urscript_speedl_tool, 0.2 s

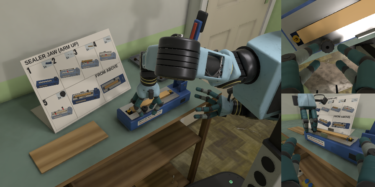R 259 665 803, -98 1 18, 18 -1 98, 112, tips 19 -66 131, 19 66 131, -19 66 131, -19 -66 131. L 49 670 754, 0 100 0, 97 0 25, 33, tips 19 24 131, 19 -25 131, -19 -24 131, -19 24 131. Base. Camera 757, 2 62 79, 100 -4 0

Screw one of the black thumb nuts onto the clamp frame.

speedl(in_tool([0.000, 0.000, 0.000, 0.00, 0.00, 0.00]), a=5) # right
rq_move(0) # right
set_thumb([0.000, 0.000, 0.000]) # right
set_index([0.000, 0.000, 0.000]) # right
set_middle([0.000, 0.000, 0.000]) # right
set_ring([0.000, 0.000, 0.000]) # right
speedl(in_tool([0.004, 0.031, -0.002, -0.01, -0.02, -1.57]), a=5) # left
rq_move(180) # left
set_thumb([0.000, 0.000, 0.000]) # left
set_index([0.000, 0.000, 0.000]) # left
set_middle([0.000, 0.000, 0.000]) # left
set_ring([0.000, 0.000, 0.000]) # left
set_base([0.000, 0.000, 0.00])
